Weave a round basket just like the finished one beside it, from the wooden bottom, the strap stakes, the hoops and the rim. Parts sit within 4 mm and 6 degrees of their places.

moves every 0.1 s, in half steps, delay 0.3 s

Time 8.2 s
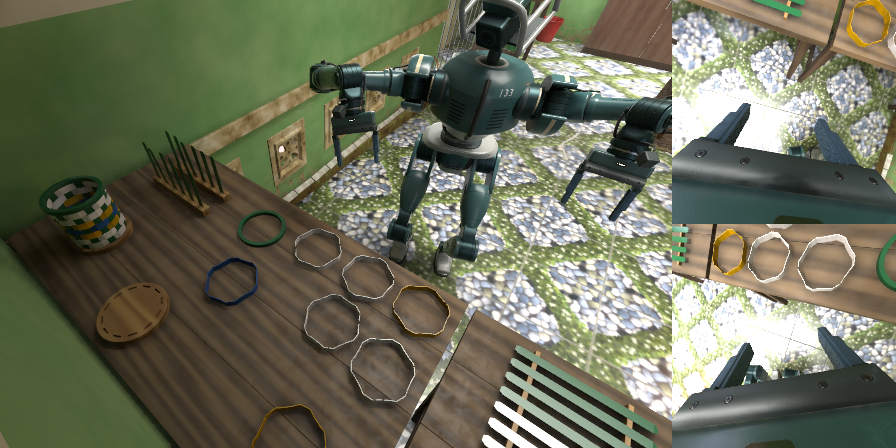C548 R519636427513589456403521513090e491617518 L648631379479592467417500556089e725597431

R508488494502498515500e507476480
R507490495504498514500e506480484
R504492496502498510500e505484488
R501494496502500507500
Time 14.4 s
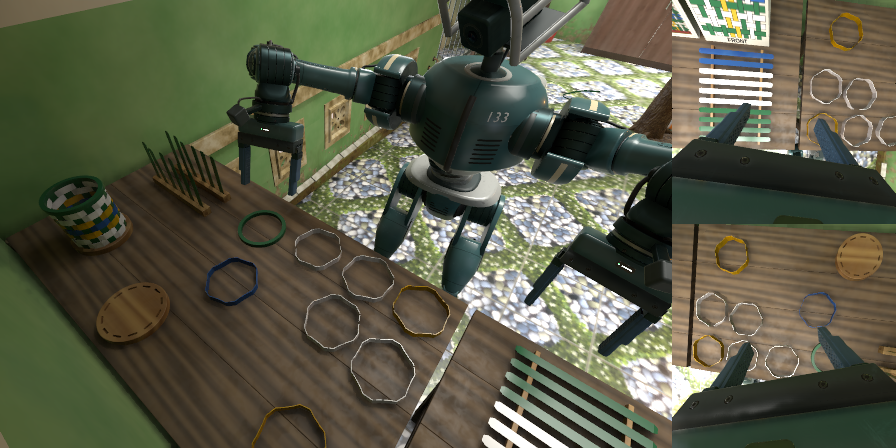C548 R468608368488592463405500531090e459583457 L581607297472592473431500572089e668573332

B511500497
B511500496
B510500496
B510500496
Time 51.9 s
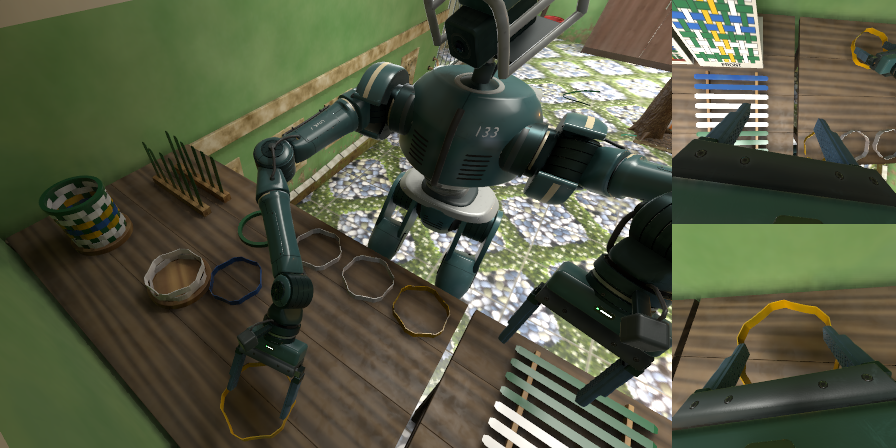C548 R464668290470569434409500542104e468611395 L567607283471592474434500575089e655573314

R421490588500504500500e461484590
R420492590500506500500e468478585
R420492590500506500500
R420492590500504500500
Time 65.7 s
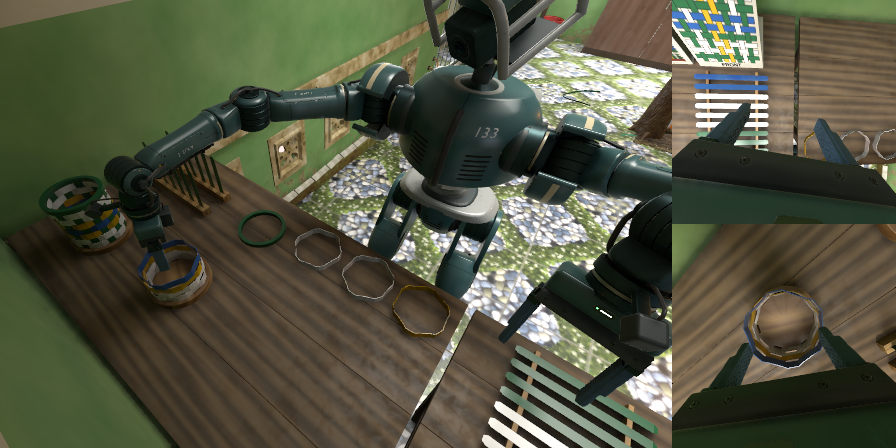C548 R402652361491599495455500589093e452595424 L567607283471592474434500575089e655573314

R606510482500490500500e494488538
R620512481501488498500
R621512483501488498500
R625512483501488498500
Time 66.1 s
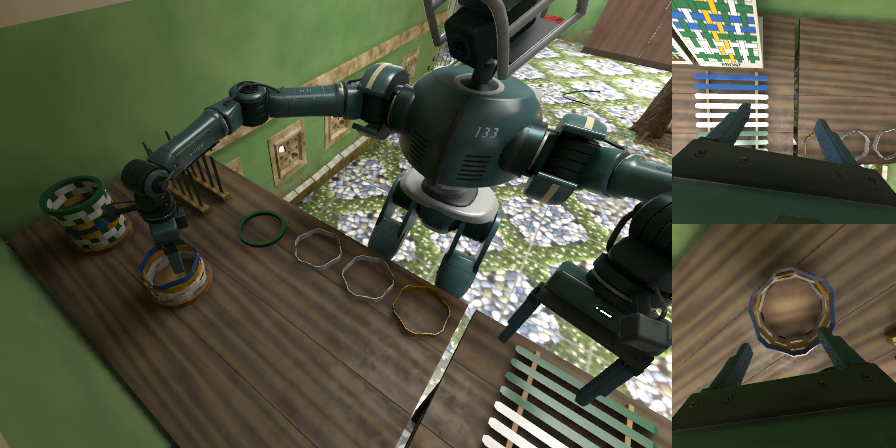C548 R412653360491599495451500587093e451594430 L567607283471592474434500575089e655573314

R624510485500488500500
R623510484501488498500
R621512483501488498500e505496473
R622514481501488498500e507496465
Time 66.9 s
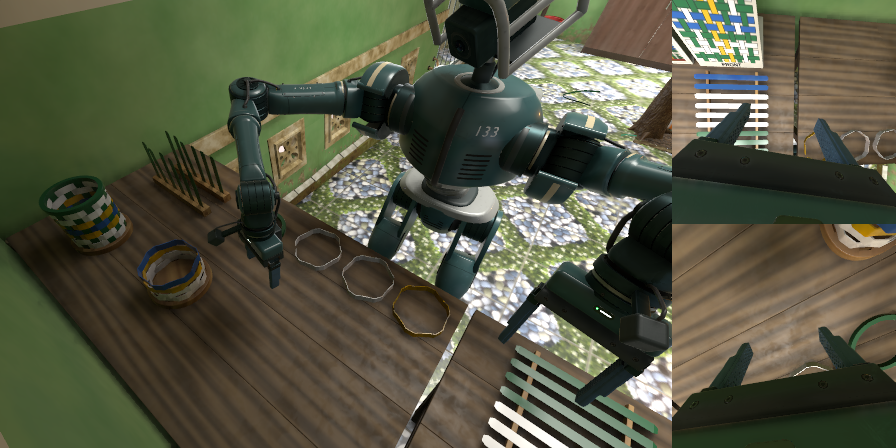C548 R463658353492599494437499578093e451593429 L567608283471592474434500575089e655573314

R621514483500488500500e528506427
R624510482500488500500e537506420
R624510482501488498500e546506415
R621514483501488498500e551510418
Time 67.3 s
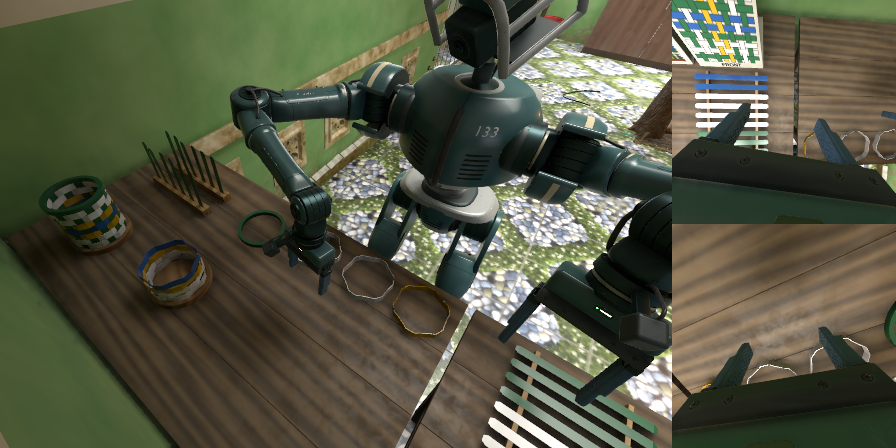C548 R490661350492599493430500572093e455592416 L567608283471592474434500575089e655573314

R620514481498488499500e560508418
R622512481498488499500
R621512483500488500500
R618512484500488500500
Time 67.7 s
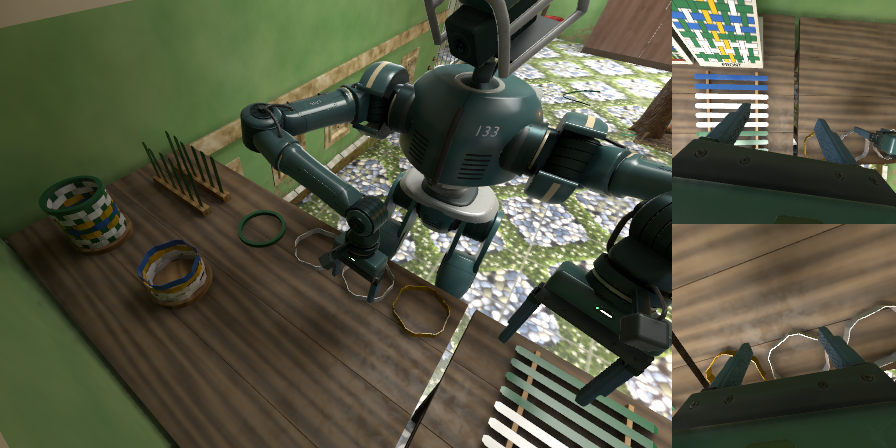C548 R516663346493599493424499565093e464594399 L567607283471592474434500575089e655573314

R610516487498490499500
R581522490499492497500
R548526493501494498500
R522518496
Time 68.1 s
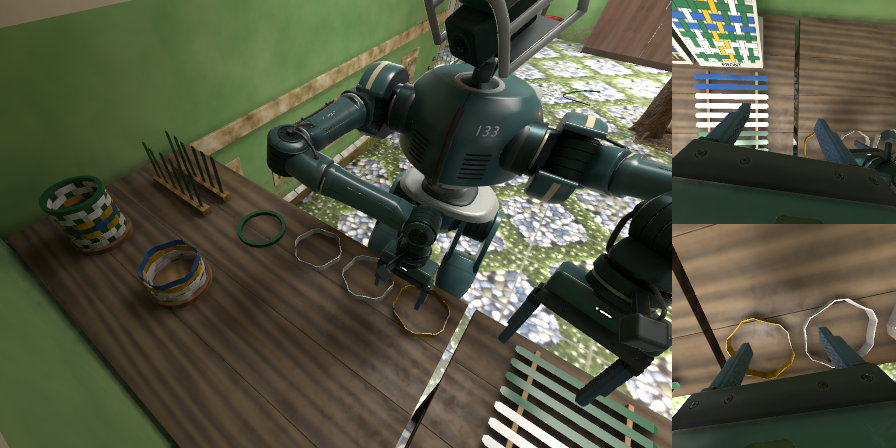C548 R541666342493599492419499558093e480596382 L567608283471592474434500575089e655573314

hold
hold
R498500499
R500504500
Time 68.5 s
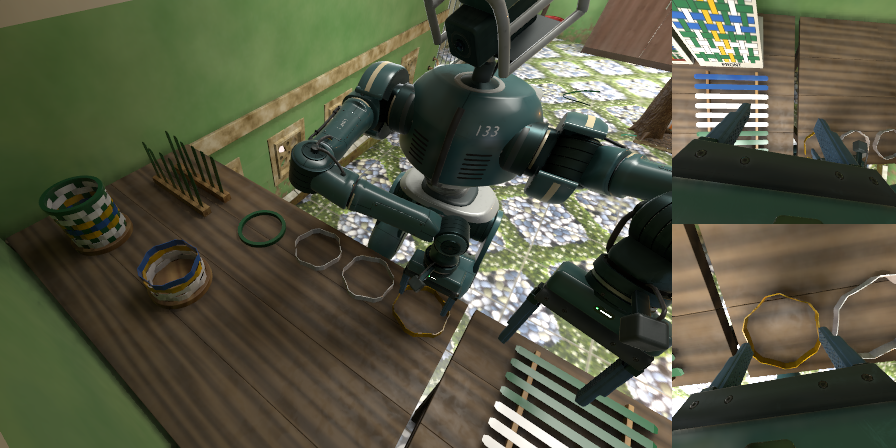C548 R554670341494600492416500555093e490600376 L567607283471592474434500575089e655573314

R502520501
R505538503
R504544505
R505540503
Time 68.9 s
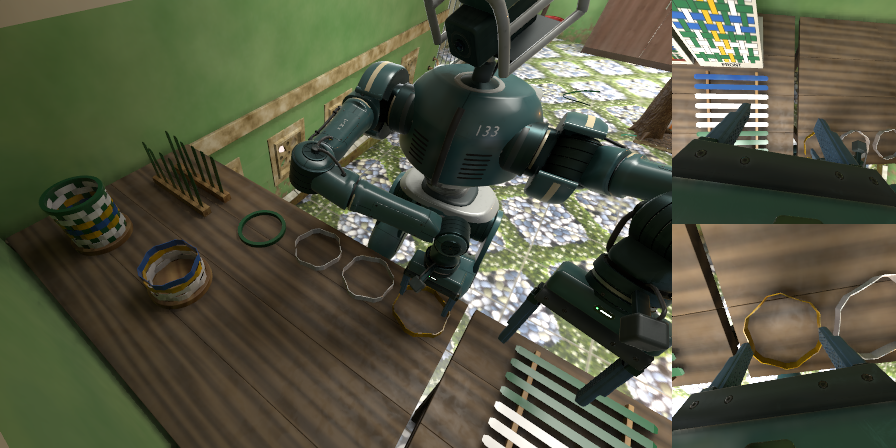C548 R554671341495600492416500555093e490600376 L567607283471592474434500575089e655573314

R504536502
R502530501499500502514
R500518500
R500506500
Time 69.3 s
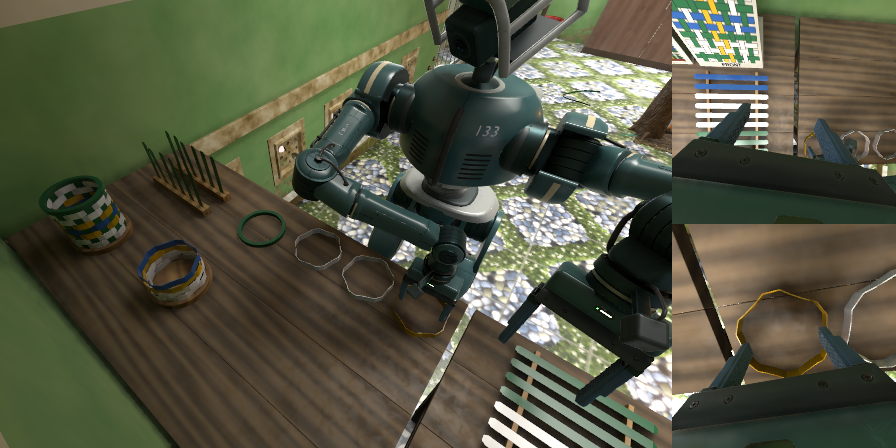C548 R555679341494600492416500555093e492605375 L567607283471592474434500575089e655573314

hold
hold
hold
hold
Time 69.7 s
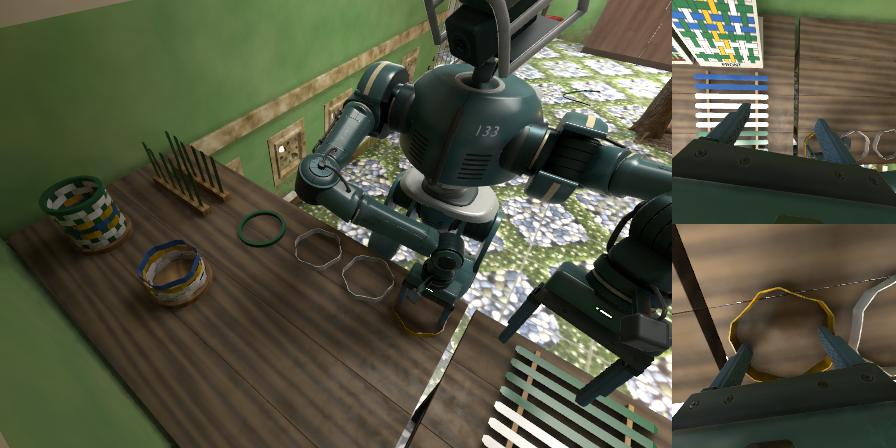C548 R555683341494599491416499555093e493607375 L567607283471592474434500575089e655573314

hold
R500496500
R500476500
R500454500
R500448500
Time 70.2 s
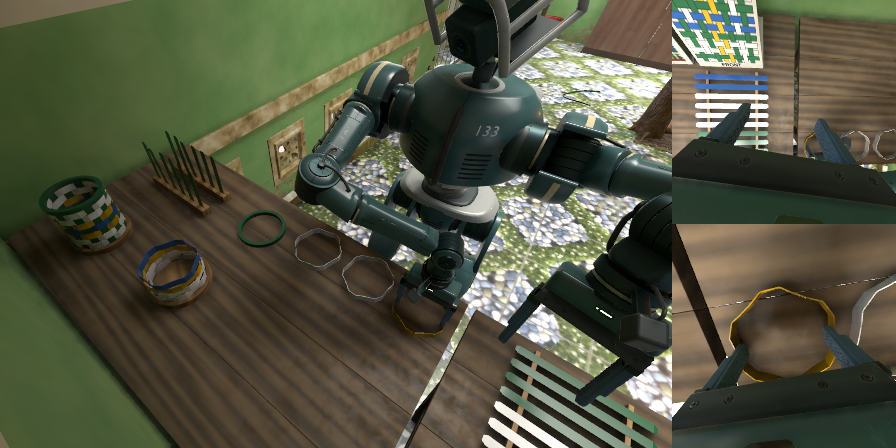C548 R555683341494599491416499555104e493607375 L567607283471592474434500575089e655573314

R501454498
R501474498
hold
hold
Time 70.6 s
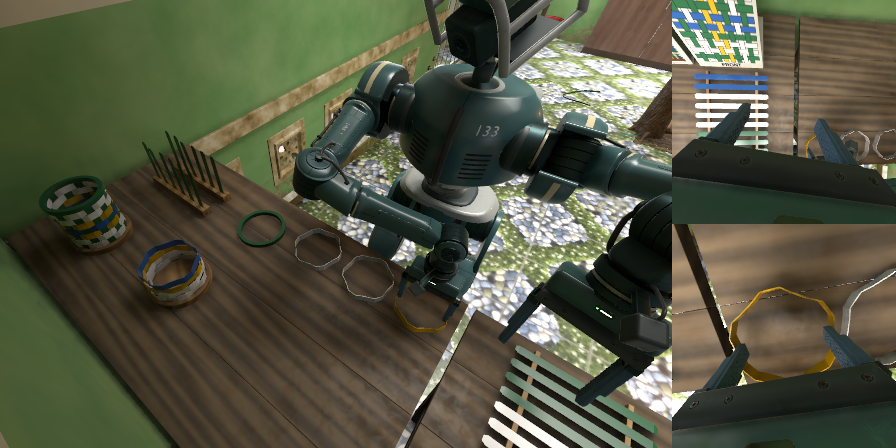C548 R555675341494599491417500555104e491603375 L567607283471592474434500575089e655573314

hold
R473498504
R442492508
R409488512e424480547
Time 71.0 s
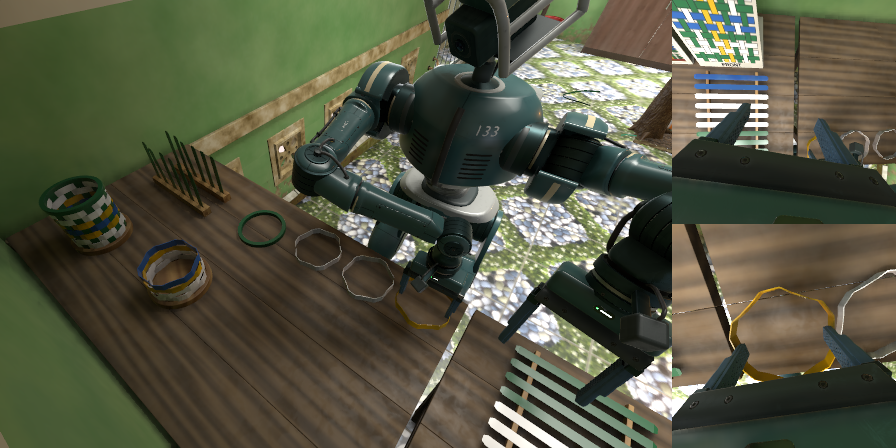C548 R555672341494599491416499555104e491601375 L567607283471592474434500575089e655573314

R389486515e414476564
R377486516e413482574
R377486516e421480579
R376486518
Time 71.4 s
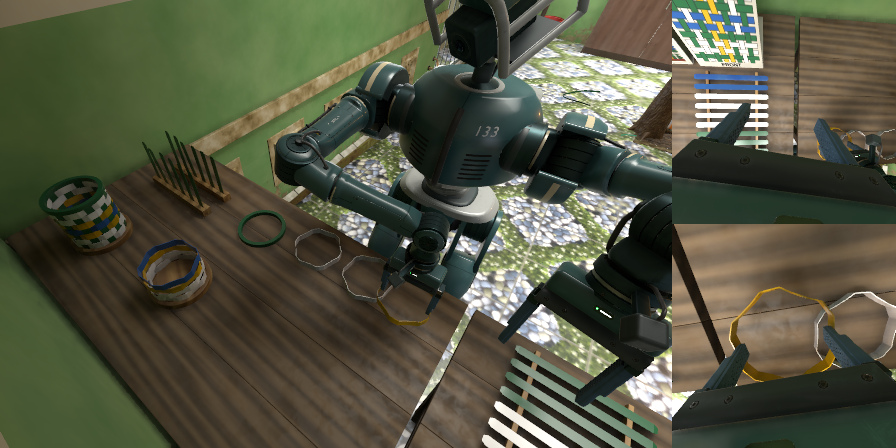C548 R541670343494599491416500555104e482599381 L567608283471592474434500575089e655573314

R375484517
R375484517500500500500
R377486516
R377484516
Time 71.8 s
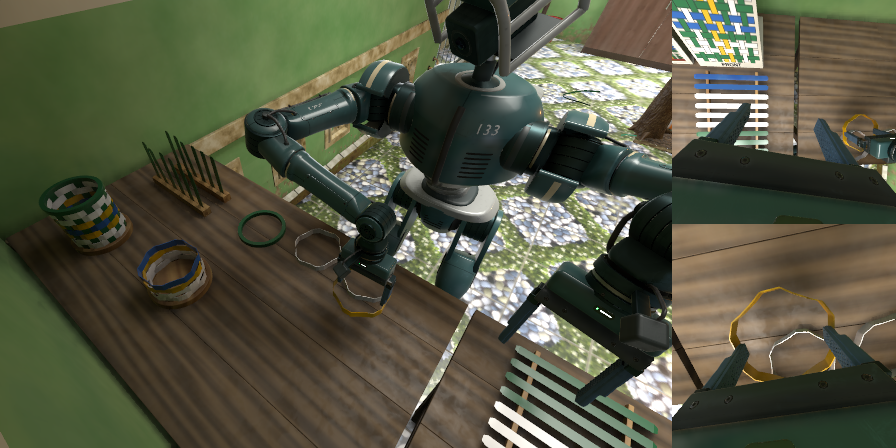C548 R515667347494599491416500555104e465595397 L567608283471592474434500575089e655572314

R375482517
R376482515
R376482515
R376482515
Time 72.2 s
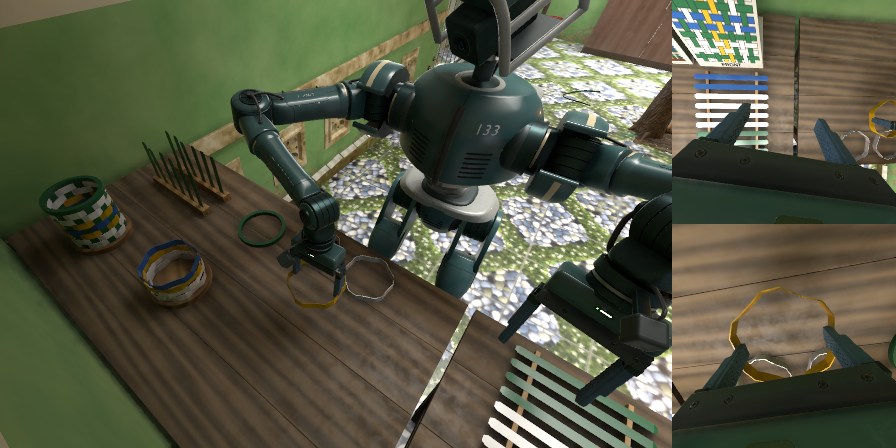C548 R488664350494599491416500555104e454594416 L567607283471592474434500575089e655572314

R375482517
R375484517
R375484517502498501500e498496521
R376484518e500494513
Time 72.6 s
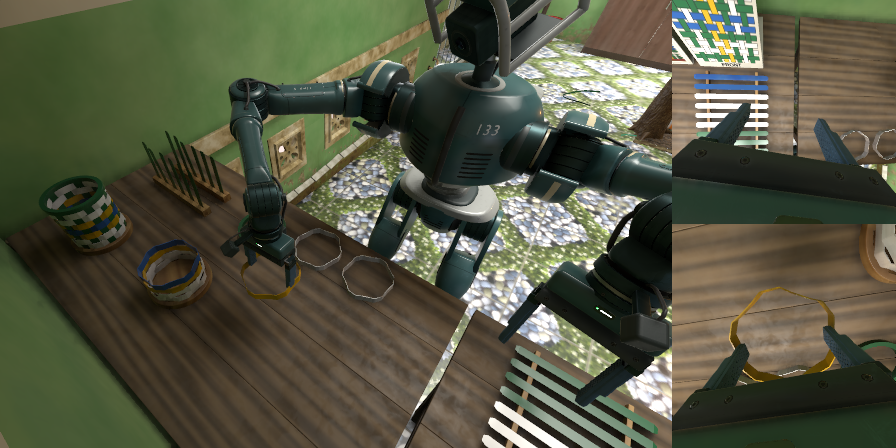C548 R461660353494599491416500555104e451593430 L567607283471592474434500575089e655572314

R376482518e501498507
R376484518499500502500e501502494
R376488518e503500477
R384494515e505506464
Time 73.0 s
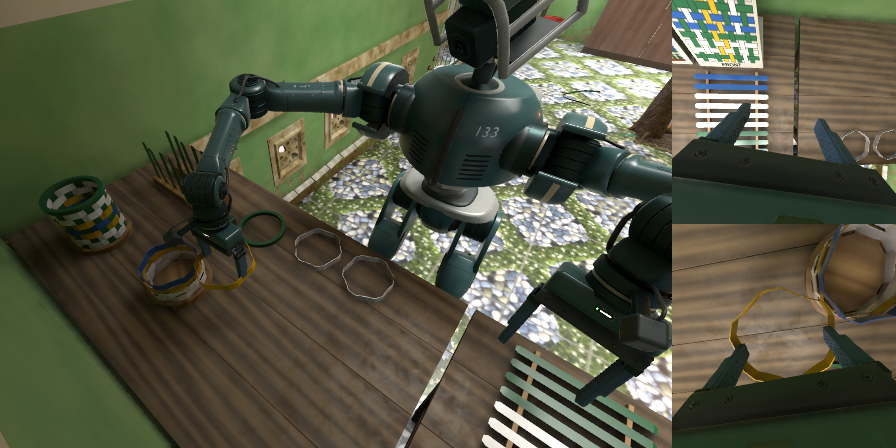C548 R435656357495600492416500554104e450593435 L567607283471592474434500575089e655573314

R397498512
R428514508
R461526502
R485520499
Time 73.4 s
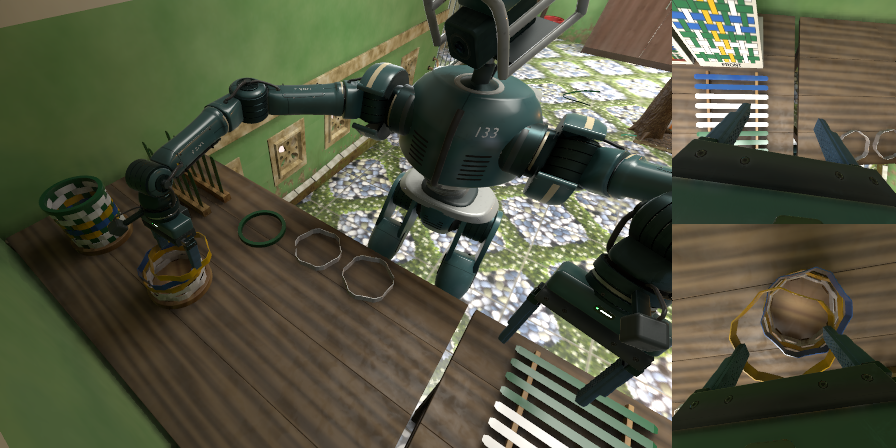C548 R409654360495599491416500554104e451594431 L567607283471592474434500575089e655573314

hold
hold
hold
R501504498
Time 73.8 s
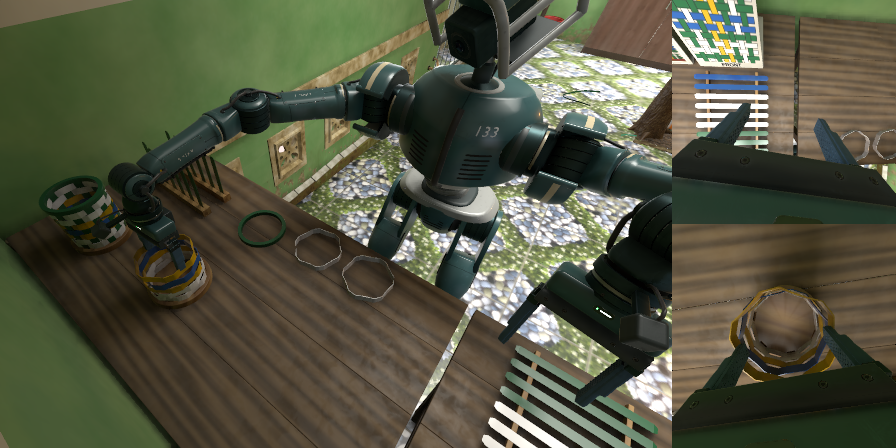C548 R401657361494599491416500554104e452597424 L567607283471592474434500575089e655573314

R501508498
R501508498
hold
hold
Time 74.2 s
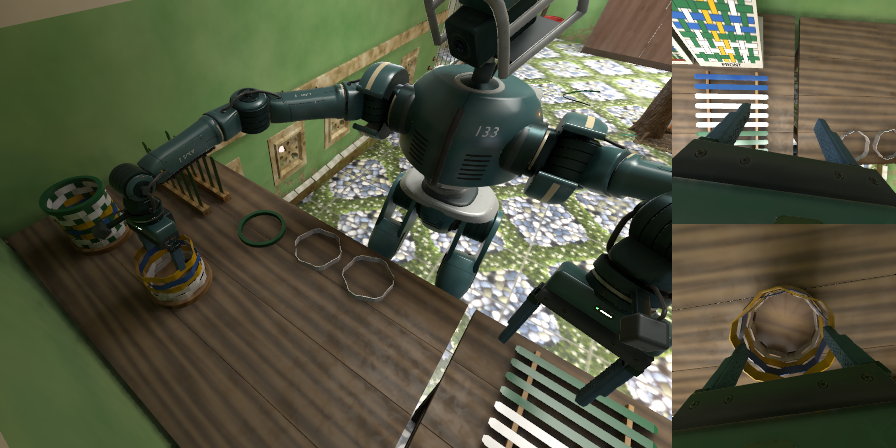C548 R402658361494599491416500554104e452597424 L567607283471592474434500575089e655573314

hold
R502500501
hold
hold
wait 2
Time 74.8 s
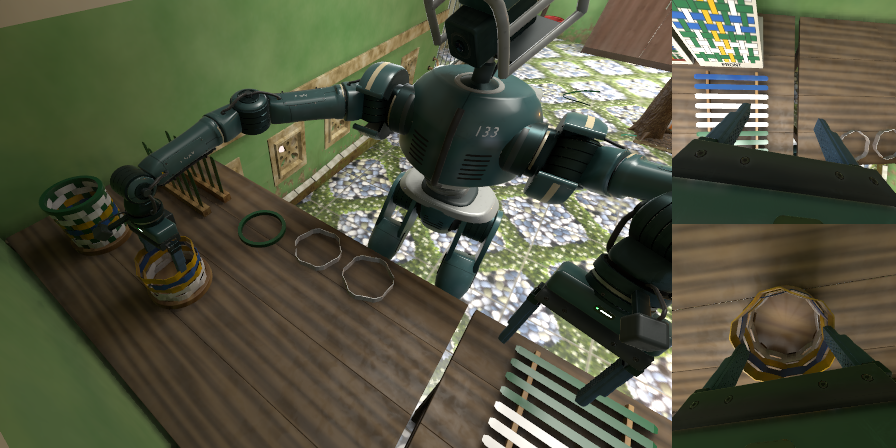C548 R402659361494599491416500554104e452597424 L567607283471592474434500575089e655573314

R500500500500500500490
hold
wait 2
R500488500
R500464500
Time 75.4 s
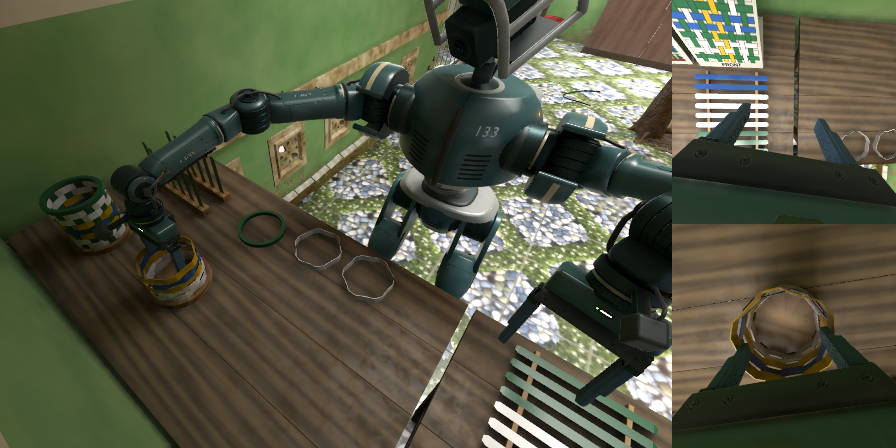C548 R402659361494599491416500554094e452597424 L567607283471592474434500575089e655573314

R500446500
R502446501500500500503
R502464501
R500484500500500500496
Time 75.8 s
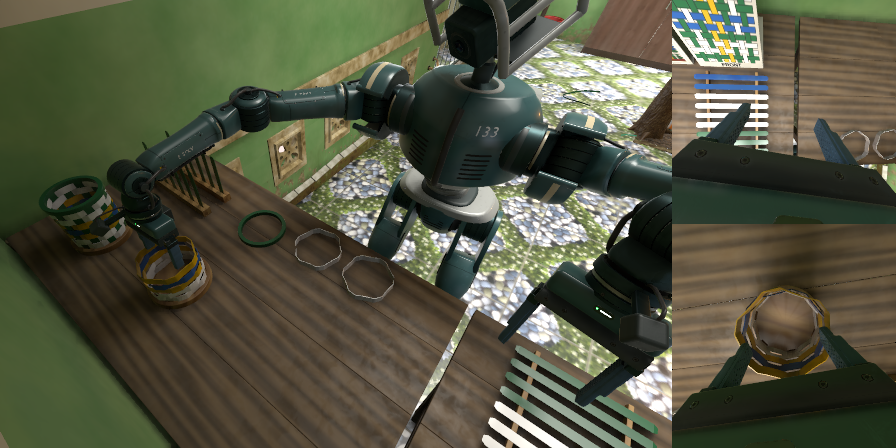C548 R402654361494599491416500554094e452596425 L567607283471592474434500575089e655573314

hold
hold
hold
hold
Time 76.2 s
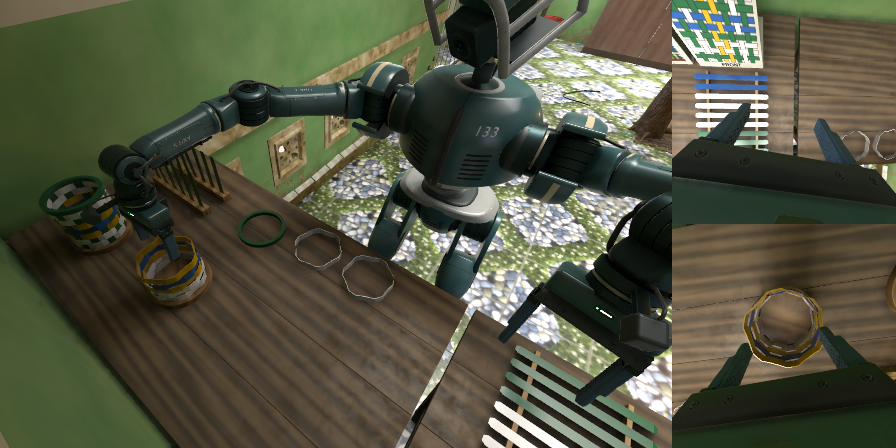C548 R402647361494599491416500554093e452592425 L567607283471592474434500575089e655573314

hold
R524504501
R554510500500502500500
R581514503
R603516505500504500500
R613518504500504500500
R618518502501504498500
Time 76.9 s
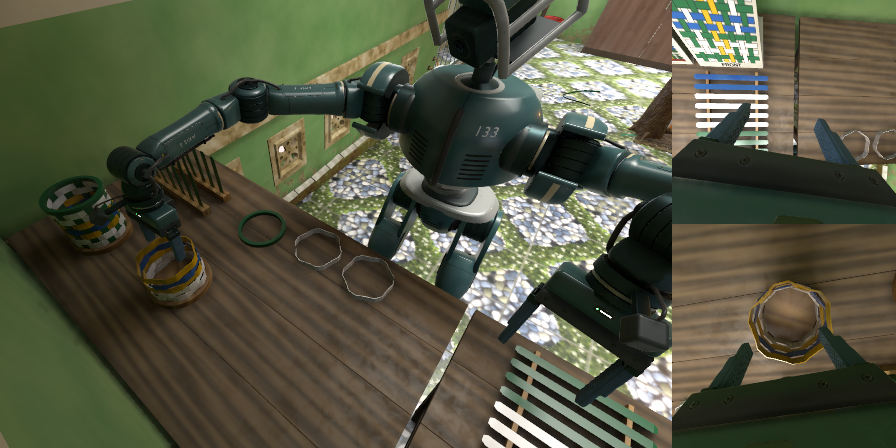C548 R407648361494599491416499555093e451592430 L567607283471592474434500575089e655573314

R621520501501504498500e500494522
R619520505501506498500
R616518506499506497500
R615518503499504497500
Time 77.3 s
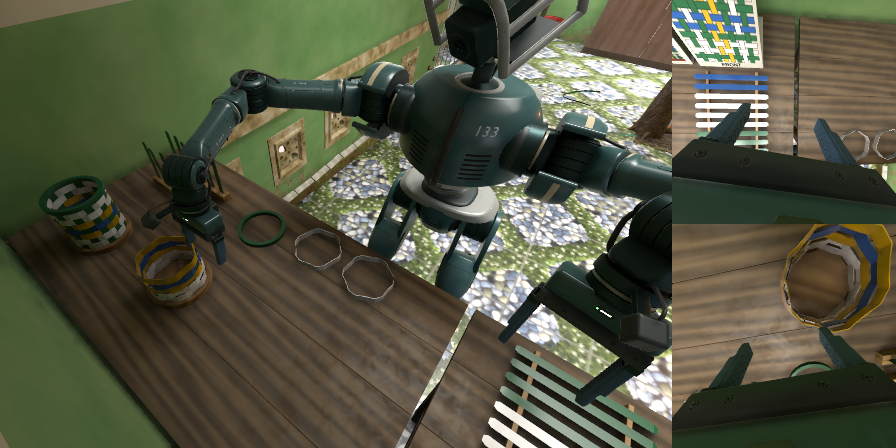C548 R431652362493599491418499557093e450592440 L567607283471592474434500575089e655573314

R618520502501504498500
R619520500501504498500
R618520502501504498500
R618518502500504500500e506496449
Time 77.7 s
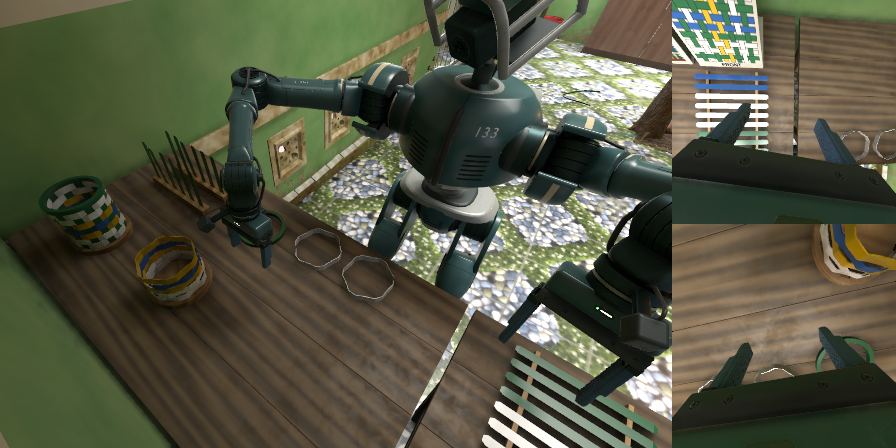C548 R455656363493599491420500560093e450592442 L567607283471592474434500575089e655573314

R618518502500504500500e509496439
R618518502501504498500e513500430
R619518505501504498500
R619518505501506498500
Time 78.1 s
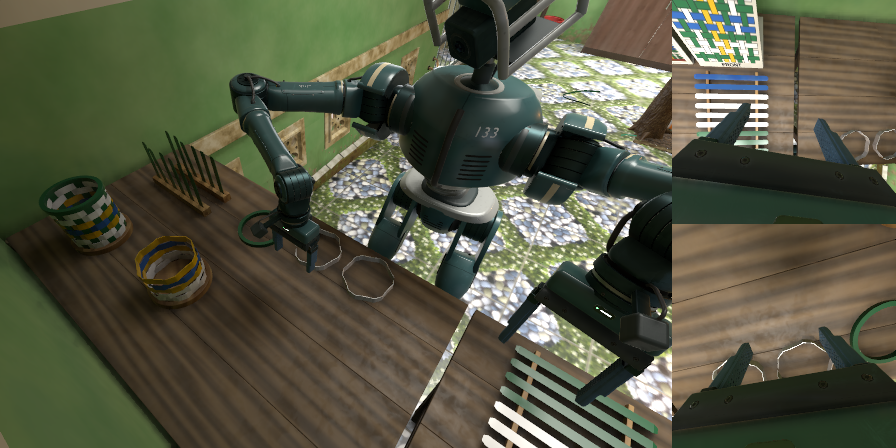C548 R481660363493599492422499562093e450592433 L567607283471592474434500575089e655573314

R614520502
R605524502498504499500
R573528502
R546530501
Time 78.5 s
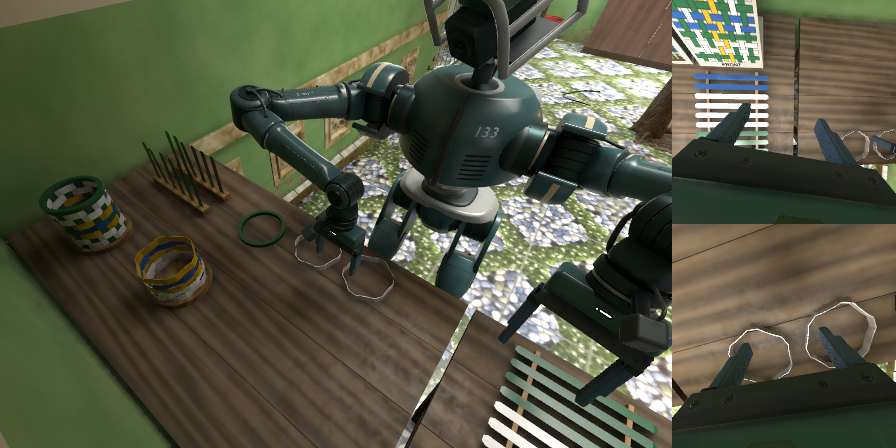C548 R506664364493599493424499565093e454593417 L567607283471592474434500575089e655573314

R521520499501502498500
hold
hold
hold
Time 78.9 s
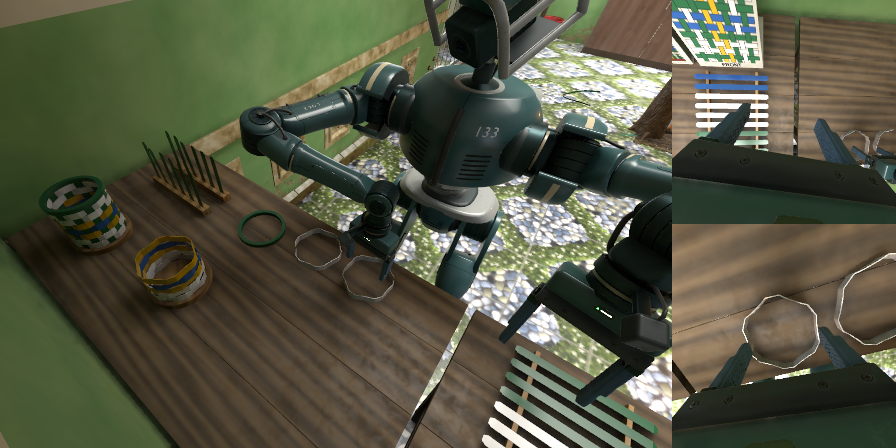C548 R523670365493599492425500566093e461598402 L567607283471592474434500575089e655573314

hold
R502520501e504502493
R504540502e506518492
R504544502e505528494
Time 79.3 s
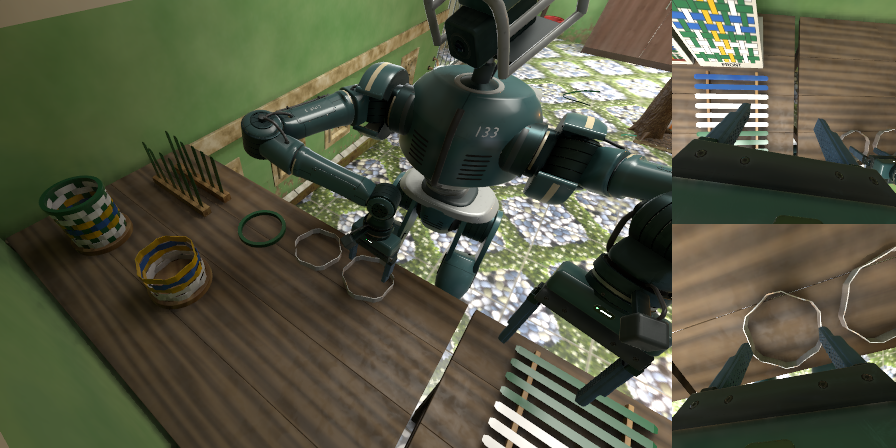C548 R523671365493599492426500567093e462598402 L567607283471592474434500575089e655573314

R502540501e505524496
R501534498
R501530498500502500514
R500516500
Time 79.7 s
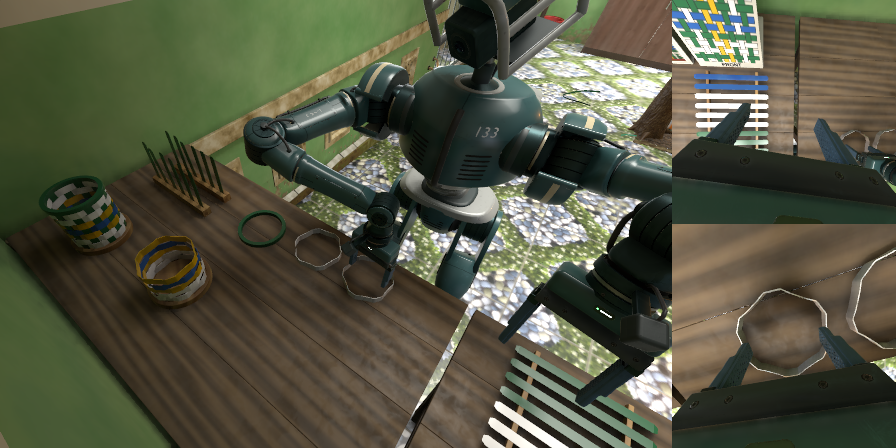C548 R524678365493599493425500567093e463602400 L567607283471592474434500575089e655573314

hold
hold
R500496500
R500476500
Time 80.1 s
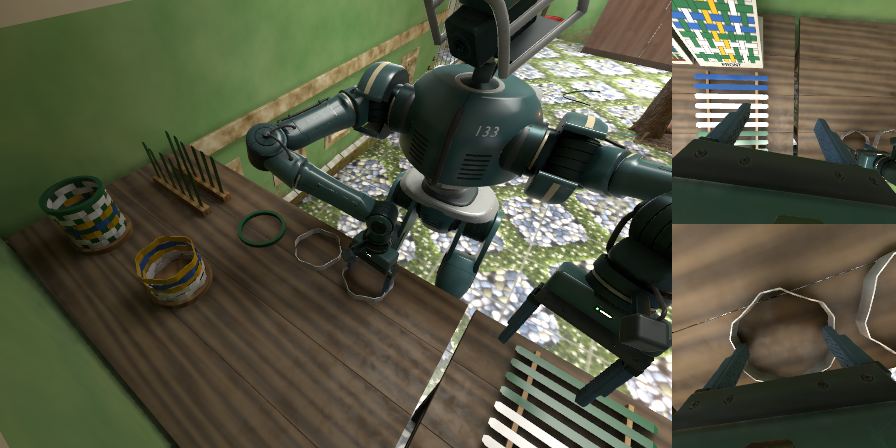C548 R524683365493599493426500567104e464605400 L567608283471592474434500575089e655573314

R500454500
R500446500
R500454500
R500474500
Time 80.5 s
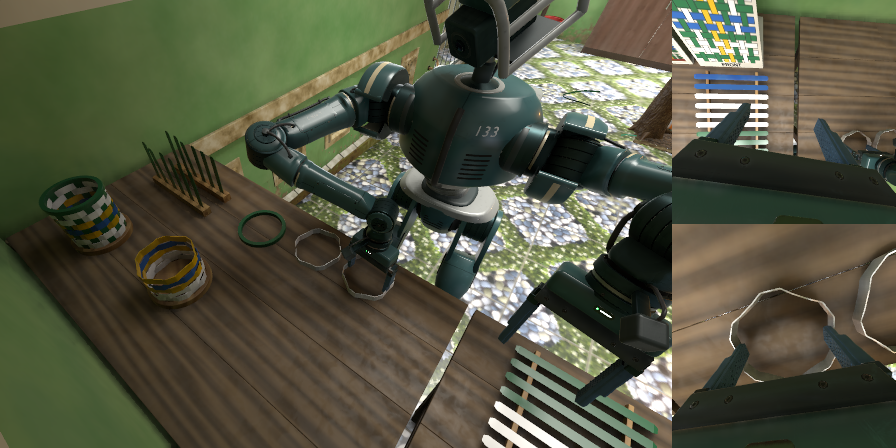C548 R524680365493599493426500567104e463604400 L567607283471592474434500575089e655573314

R500490500
hold
hold
hold
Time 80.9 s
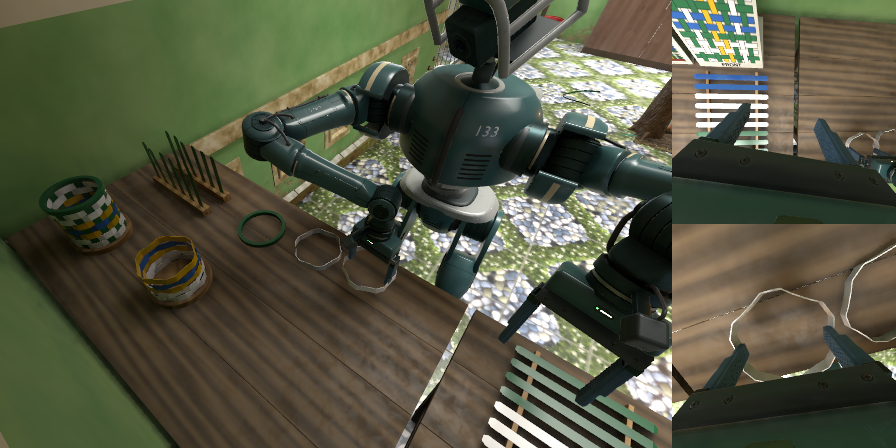C548 R524672365493599493426500567104e462599401 L567607283471592474434500575089e655573314

R476488499500502500500
R447476498500504500500
R416464497500506500500
R396454496500508500500e460464587
R387448496500510500500
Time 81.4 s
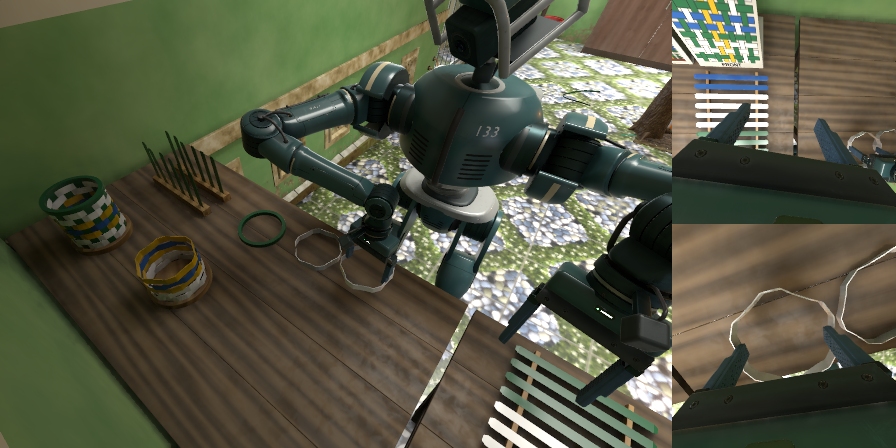C548 R521670364493599493427500568104e461598402 L567607283471592474434500575089e655573314

R386448498500510500500
R385450497499510502500
R386452495499510502500
R383452496502510501500
